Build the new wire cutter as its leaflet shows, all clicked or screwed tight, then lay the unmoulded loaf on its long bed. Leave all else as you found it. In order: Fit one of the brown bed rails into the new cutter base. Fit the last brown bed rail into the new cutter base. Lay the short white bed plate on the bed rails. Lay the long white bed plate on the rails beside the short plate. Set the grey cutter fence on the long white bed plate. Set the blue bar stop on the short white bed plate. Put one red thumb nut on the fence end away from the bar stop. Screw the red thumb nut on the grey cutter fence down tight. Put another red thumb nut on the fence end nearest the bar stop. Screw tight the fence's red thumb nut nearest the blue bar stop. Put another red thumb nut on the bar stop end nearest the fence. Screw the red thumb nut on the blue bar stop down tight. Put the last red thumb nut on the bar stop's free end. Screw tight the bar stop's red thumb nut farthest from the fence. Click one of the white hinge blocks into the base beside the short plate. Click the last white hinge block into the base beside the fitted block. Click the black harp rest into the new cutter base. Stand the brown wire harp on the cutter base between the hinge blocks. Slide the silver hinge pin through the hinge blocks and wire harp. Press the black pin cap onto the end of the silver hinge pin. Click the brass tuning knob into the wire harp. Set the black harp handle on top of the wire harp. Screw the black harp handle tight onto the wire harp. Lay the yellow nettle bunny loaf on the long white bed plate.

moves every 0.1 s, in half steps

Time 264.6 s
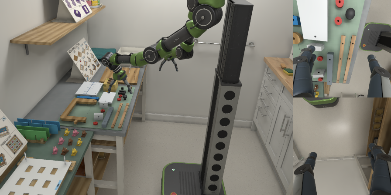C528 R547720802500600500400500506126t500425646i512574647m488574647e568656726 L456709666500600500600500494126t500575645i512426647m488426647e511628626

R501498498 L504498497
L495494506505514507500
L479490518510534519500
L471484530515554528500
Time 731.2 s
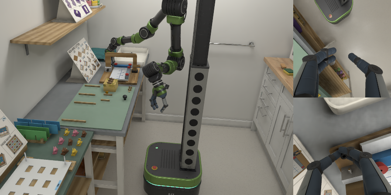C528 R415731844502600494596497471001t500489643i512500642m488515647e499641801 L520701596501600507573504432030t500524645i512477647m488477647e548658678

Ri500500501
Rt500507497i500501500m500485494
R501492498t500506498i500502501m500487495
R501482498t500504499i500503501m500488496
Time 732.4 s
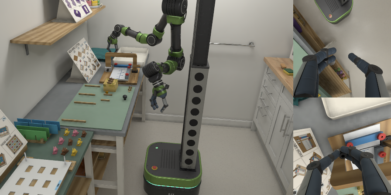C528 R425697839501600501598500478006t500487645i512505644m488514647e514652792 L520701596501600507573504432030t500524645i512477647m488477647e548658678

R570366430521472499500t500501500i500503501
R572376418525466499500
R575386404531458500500t500505499i500499500m500492497
R577398391536454501500t500507497m500492497
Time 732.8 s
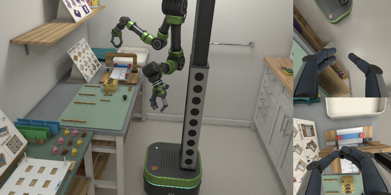C528 R436677825498599516600502498007t500485645i512507645m488513646e524657783 L520701596501600507573504432030t500524645i512477647m488477647e548658678

R578412380539448502500
R578428371542444502500t500505498
R575444363545440501500t500504499m500493497
R575462356546436502500m500492497
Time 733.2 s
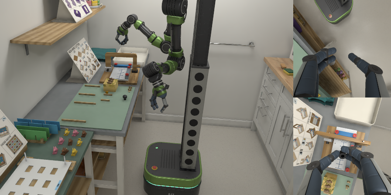C528 R448665804488592539595500530006t500486645i512506644m488513646e540660773 L520701596501600507573504432030t500524645i512477647m488477647e548658678

R573480351550432503500
R569498349553430503500
R565518349553430503500t500504499i500501501m500493498
R557538351552430504500
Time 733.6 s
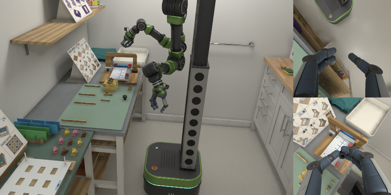C528 R459664779469577556577486562007t500486645i512506645m488513646e562659773 L520701596501600507573504432030t500524645i512477647m488477647e548658678

R550560357550432503500t500503499m500494498
R540580363548434503500t500502499i500502500
R530600373544440502500m500496498
R520618384539444502500t500501500i500502501m500496499
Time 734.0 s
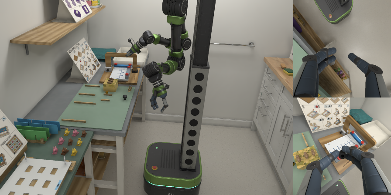C528 R464677757447560560551467579008t500485645i512508645m488513646e571656786 L520701596501600507573504432030t500524645i512477647m488477647e548658678

R510632399535450502500t500503499i500501500
R499642414530458502500t500506498i500498499m500494498
R491650430524466501500t500505498i500498499
R484654444518472500500i500499500
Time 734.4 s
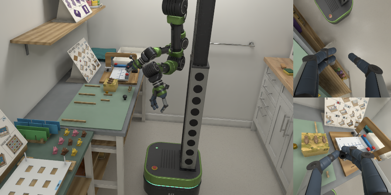C528 R463700743433549556534453582007t500486645i512507645m488513647e566657789 L520701596501600507573504432030t500524645i512477647m488477647e548658678

R479648462513478500500t500503499
R477634475
R478608486503490499500i500501500m500495498
R483576493t500502499
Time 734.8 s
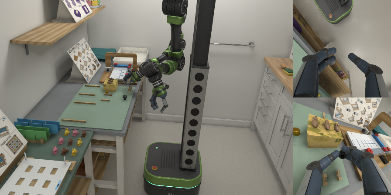C528 R459722739428546553527449582008t500486645i512507645m488513647e560659783 L520701596501600507573504432030t500524645i512477647m488477647e548658678

R489550499
R493538501
R496526500500500500500t500505499i500499500m500493498
R497516501t500508497i500497499m500492497
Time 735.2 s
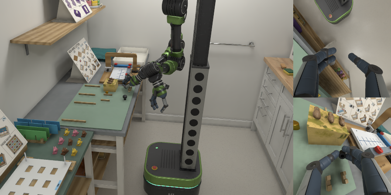C528 R457728739428546552526449582008t500486645i512507645m488513647e558660781 L520701596501600507573504432030t500524645i512477647m488477647e548658678

Ri500496499m500491497
Rt500506498i500498499m500492497
Rt500504499i500501500m500493498
Rt500503500
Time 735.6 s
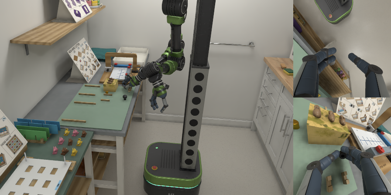C528 R457729739428546552526449582006t500486645i512506644m488514647e557660780 L520701596501600507573504432030t500524645i512477647m488477647e548658678

R502500501t500502500i500503501m500494498
R500508500t500501499m500495498
R497516501t500501499i500502501
R496520503i500502501m500496499
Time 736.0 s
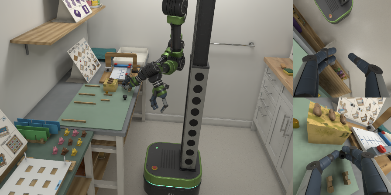C528 R457730739428546552526449582009t500485645i512508645m488513647e557660780 L520701596501600507573504432030t500524645i512477647m488477647e548658678

R498520504t500503499
R499516502t500506498i500498499m500494498
R502514501i500498499
Rt500505499
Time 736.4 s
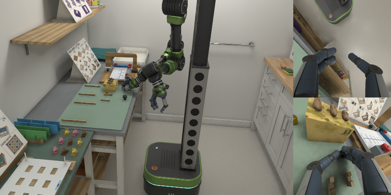C528 R456733739428546552526449582007t500486645i512507645m488513647e556660779 L520701596501600507573504432030t500524645i512477647m488477647e548658678

R502504501t500503499m500494498
Ri500500501
Rt500502499i500501501m500495498
Rt500501500i500502501m500496499
hold
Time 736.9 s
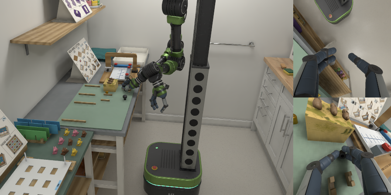C528 R456733739428546552526449582008t500485645i512508646m488513647e556660778 L520701596501600507573504432030t500524645i512477647m488477647e548658678

Rt500501500i500501500m500498499
Rt500501500i500499500m500500499
Rt500499500i500501500m500502500
Rt500498499i500502500m500503500
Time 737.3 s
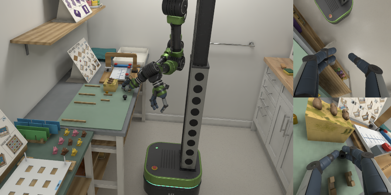C528 R456733739428546552526449582010t500484646i512508646m488514647e556660778 L520701596501600507573504432030t500524645i512477647m488477647e548658678

Rt500496499i500504500m500504500
Rt500493500i500511500m500507500
Rt500495501
Rt500496501i500509501
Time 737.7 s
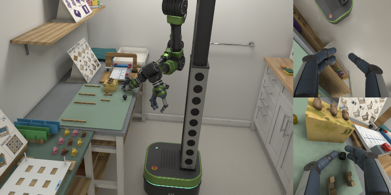C528 R456733739428546552526449582021t500480645i512517646m488520647e556660778 L520701596501600507573504432030t500524645i512477647m488477647e548658678

Rt500496501m500501500
hold
Rt500495500
hold
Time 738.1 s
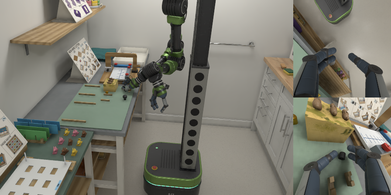C528 R456733739428546552526449582025t500480645i512521647m488522647e556660778 L520701596501600507573504432030t500524645i512477647m488477647e548658678

Rt500494501
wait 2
R502488501t500494502
R502472501499500497500
R499460502495502493500
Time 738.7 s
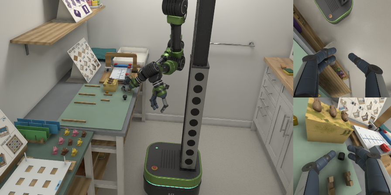C528 R456732739428546552526449582030t500474646i512521647m488522647e556660779 L520701596501600507573504432030t500524645i512477647m488477647e548658678

R499456502489504486500t500502500
R498464504480506474500t500504499
R497476505470508462500
R495486506460512450500
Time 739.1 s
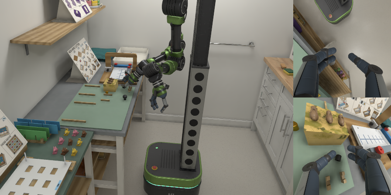C528 R456726739437560549522454586028t500477646i512521647m488522647e559659780 L520701596501600507573504432030t500524645i512477647m488477647e548658678

R493490505454512445500
R491490504450514440500
R491490504449514438500
R493490505447514437500
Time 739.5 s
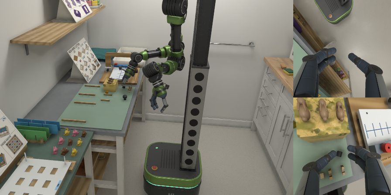C528 R456726740466588532518472594027t500477646i512521647m488522647e556660774 L520701596501600507573504432030t500524645i512477647m488477647e548658678

R492490507447514437500
R492490507453512444500
R494492508461510453500
R497494505475506469500
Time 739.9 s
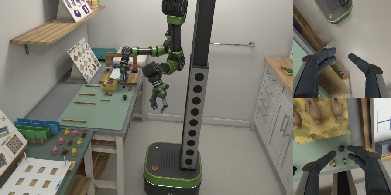C528 R455725741498600506519494598027t500477646i512521647m488522647e544660770 L520701596501600507573504432030t500524645i512477647m488477647e548658678

hold
hold
hold
hold
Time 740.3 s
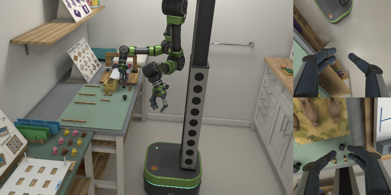C528 R455724741506600501520498598027t500477646i512521647m488522647e540660770 L520701596501600507573504432030t500524645i512477647m488477647e548658678

hold
R502520501500496500500
R502540501501492503500
R503552499501492503500
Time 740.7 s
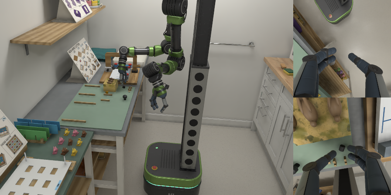C528 R455727741505600501518498598027t500477646i512521647m488522647e540660770 L520701596501600507573504432030t500524645i512477647m488477647e548658678

R503548499501494503500
R503538499
R504528502
R504518502
